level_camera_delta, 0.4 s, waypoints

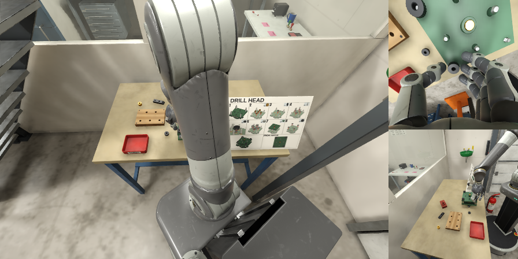R -77 669 470, 0 100 0, 87 0 -49, 32, tips 0 -28 176, 30 26 178, 0 27 179, -30 26 178. Base. Head -36 55. Camera 795, 0 82 57, 100 0 0

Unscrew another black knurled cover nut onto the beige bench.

R500500500500592500488t500505500i500495500m500494500r500494500 B500500500
